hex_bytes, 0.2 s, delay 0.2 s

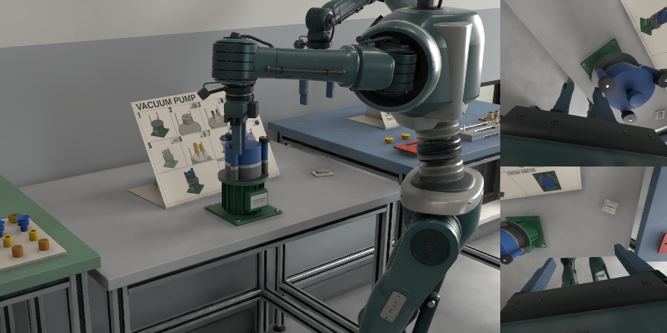R 186 382 1807, 0 100 0, 67 0 75, 110. L -25 453 1550, 0 100 0, 22 0 98, 36. Base. Camera 655, 0 31 95, 100 0 0

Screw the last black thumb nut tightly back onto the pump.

8008008008008008000078A87FA7F7800800800AAF800800800
